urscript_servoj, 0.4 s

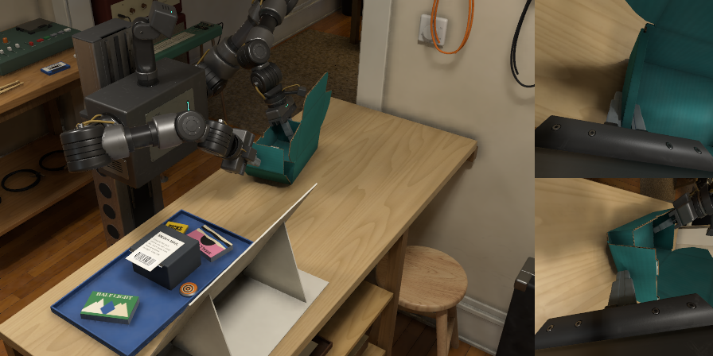R joints 127 38 -109 106 -33 36 -2, 511 -82 947, 4 72 -70, -14 69 71, 0. L joints 146 21 -121 134 -62 11 27, 458 189 870, 42 8 -90, 20 -98 0, 9. Torso joints 456. Base. Camera 1380 -1246 1879, -48 67 -56, 82 57 -1
servoj([2.2212, 0.6697, -1.8948, 1.8573, -0.5807, 0.6263, -0.0406]) # right
rq_move(255) # right
servoj([2.5488, 0.3706, -2.1058, 2.3302, -1.0818, 0.1845, 0.4635]) # left
rq_move(234) # left
set_torso([0.456])
set_base([0.000, 0.000, 0.0000])

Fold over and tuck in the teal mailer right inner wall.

servoj([2.2201, 0.6599, -1.8888, 1.8516, -0.5801, 0.6262, -0.0320]) # right
servoj([2.5387, 0.3638, -2.1119, 2.3359, -1.0827, 0.1621, 0.4763]) # left
rq_move(240) # left
